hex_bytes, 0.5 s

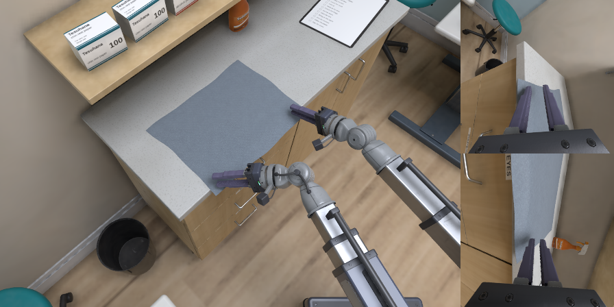R 195 931 639, -65 40 65, -28 -92 28, 10. L -43 930 398, -91 40 12, -34 -88 34, 24. Camera 1865, -1 89 46, 100 1 0

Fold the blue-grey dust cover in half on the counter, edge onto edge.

6F77C27527F980380517A8667BE7957F27FC7F5000
